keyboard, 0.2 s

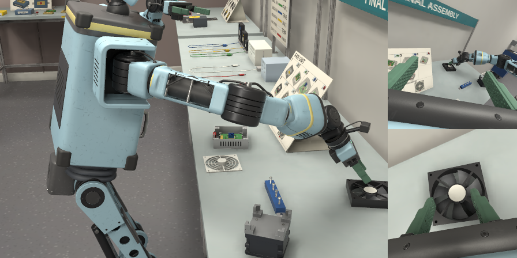R 480 679 1254, 60 79 -7, -12 0 -99, 60. L 4 295 1832, 75 7 -66, -65 -14 -75, 110. Base. Camera 756, -1 39 92, 100 2 0

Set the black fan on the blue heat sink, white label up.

R> d5 f1 s6 e1
